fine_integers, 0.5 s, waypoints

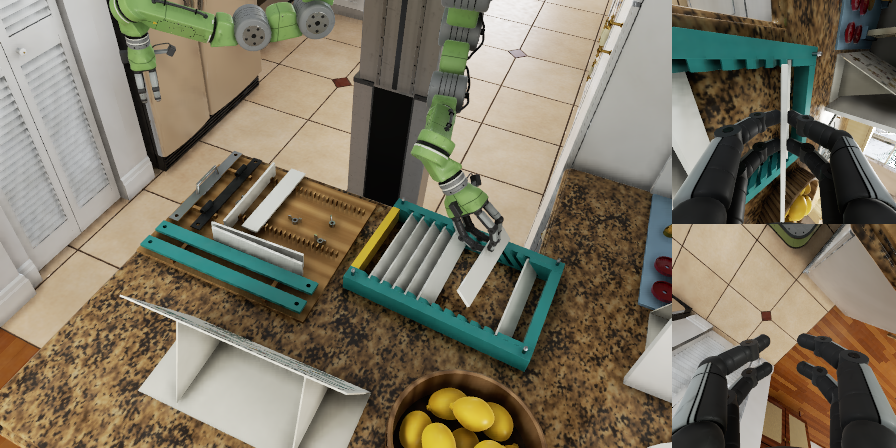R 382 -565 142, 0 0 -100, 73 68 0, 29, tips 18 -23 147, 18 23 147, -18 23 147, -18 -22 146. L 465 439 115, 12 69 -71, 5 71 70, 1, tips 18 8 146, 18 -9 146, -18 -9 146, -18 9 146. Base. Camera 1399 477 1053, -63 -28 -72, -44 90 3
38224,-56518,14176,12545,28785,-11,2934,1842,-2257,14669,1842,2277,14654,-1842,2277,14654,-1842,-2239,14621,46482,43932,11494,1489,28165,11539,137,1829,819,14623,1842,-919,14598,-1842,-884,14570,-1842,866,14556,0,0,0

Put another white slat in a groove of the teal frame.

38238,-56526,14161,12546,28789,-11,2934,1842,-2256,14674,1842,2271,14616,-1842,2271,14616,-1842,-2270,14629,46835,45163,9026,1534,28009,11713,0,1829,-541,13979,1842,913,13665,-1842,815,13770,-1842,-935,13756,-3,7,2
